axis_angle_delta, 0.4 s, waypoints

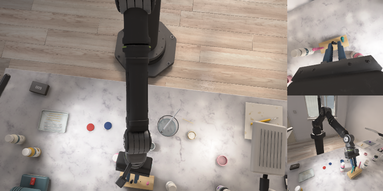R 566 660 100, 42 36 -83, 65 -76 1, 17. Camera 471 629 1007, -13 -19 -97, -79 61 -2

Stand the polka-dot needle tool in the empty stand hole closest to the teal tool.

position: -1.8 -0.9 5.2; gripper: 5.7
